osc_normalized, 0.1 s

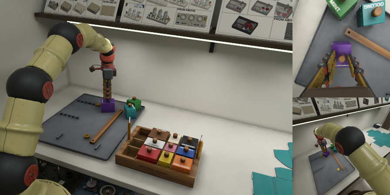R 642 407 951, 0 0 -100, -53 -85 1, 34. Base. Camera -55 -549 1545, 65 61 -45, 71 -70 6

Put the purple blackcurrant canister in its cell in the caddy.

[0.000, 0.000, 0.000, 0.000, 0.000, 0.000, 0.99, 0.000, 0.000, 0.000]
